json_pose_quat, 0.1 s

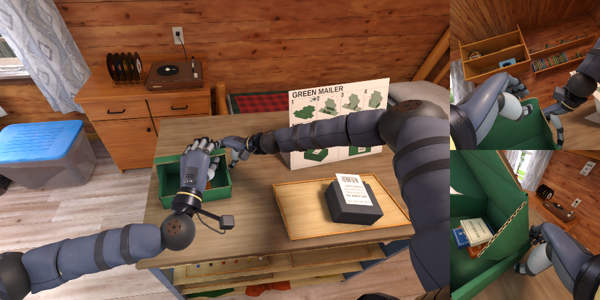R 622 -119 59, 8 34 -94, 83 49 25, 60, tips 15 9 124, 21 84 125, 3 85 125, -13 85 122, -28 87 109. L 504 -74 225, 74 -51 -44, -50 2 -86, 23, tips 15 -30 124, 21 -67 126, 4 -67 125, -13 -71 121, -28 -70 109. Base. Head -12 46. Camera 129 -18 632, 68 -15 -72, -22 -98 0
{"right": {"position": [0.622, -0.119, 0.059], "rotation": [0.048, -0.472, -0.863, -0.174], "gripper": 0.060, "thumb": [0.015, 0.009, 0.124], "index": [0.021, 0.084, 0.125], "middle": [0.003, 0.085, 0.125], "ring": [-0.013, 0.085, 0.122], "little": [-0.028, 0.087, 0.109]}, "left": {"position": [0.504, -0.074, 0.225], "rotation": [0.178, -0.492, 0.691, -0.499], "gripper": 0.023, "thumb": [0.015, -0.030, 0.124], "index": [0.021, -0.067, 0.126], "middle": [0.004, -0.067, 0.125], "ring": [-0.013, -0.071, 0.121], "little": [-0.028, -0.070, 0.109]}, "base": [0.000, 0.000, 0.000], "head": [-0.218, 0.803]}

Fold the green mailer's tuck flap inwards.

{"right": {"position": [0.621, -0.119, 0.059], "ring": [-0.012, 0.085, 0.121], "little": [-0.028, 0.086, 0.109]}, "left": {"position": [0.503, -0.075, 0.225], "rotation": [0.178, -0.492, 0.690, -0.500], "gripper": 0.026, "thumb": [0.015, -0.026, 0.124], "ring": [-0.013, -0.068, 0.121]}}
